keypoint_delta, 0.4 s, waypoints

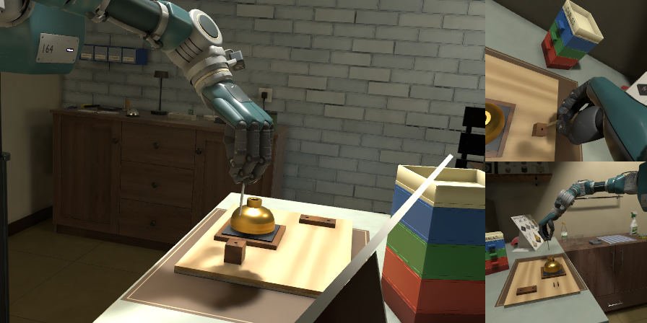R 17 167 726, 1 100 0, 83 -1 -55, 8, tips 15 35 124, 21 58 125, 3 59 126, -12 53 122, -28 55 109. Base. Camera 321, 2 20 98, 100 -8 0

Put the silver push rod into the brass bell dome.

R521490589505500498491500506t500507498i500495498m501496498r500500500l500500500 B500500500
